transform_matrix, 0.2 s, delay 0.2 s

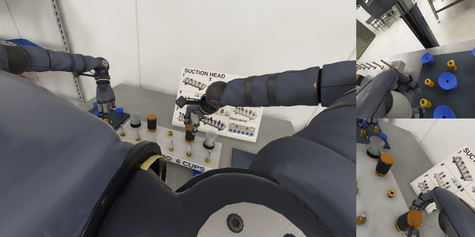R 521 -117 114, 0 0 -100, 83 56 0, 30, tips 14 24 124, 25 68 126, 6 68 126, -10 42 56, -22 42 51. L 539 304 59, 0 0 -100, 78 63 0, 24, tips 15 -27 124, 23 -66 126, 6 -66 125, -10 -40 66, -21 -39 59. Base. Camera 20 -189 489, 81 21 -55, 30 -95 8
right matrix: -0.563 0.827 0.002 0.521 0.827 0.563 0.002 -0.117 0.001 0.003 -1.000 0.114; gripper: 0.030; thumb: 0.014 0.024 0.124; index: 0.025 0.068 0.126; middle: 0.006 0.068 0.126; ring: -0.010 0.042 0.056; little: -0.022 0.042 0.051
left matrix: -0.628 0.778 -0.002 0.539 0.778 0.628 0.001 0.304 0.002 -0.001 -1.000 0.059; gripper: 0.024; thumb: 0.015 -0.027 0.124; index: 0.023 -0.066 0.126; middle: 0.006 -0.066 0.125; ring: -0.010 -0.040 0.066; little: -0.021 -0.039 0.059
base: 0.000 0.000 0.000

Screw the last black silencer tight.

right matrix: 0.145 0.989 -0.003 0.521 0.989 -0.145 0.001 -0.118 0.001 -0.003 -1.000 0.114; gripper: 0.015; thumb: 0.017 0.043 0.119; index: 0.023 0.057 0.123; middle: 0.006 0.058 0.121; little: -0.021 0.042 0.051
left matrix: -0.628 0.778 -0.001 0.538 0.778 0.628 0.001 0.304 0.002 0.000 -1.000 0.058; middle: 0.006 -0.066 0.126
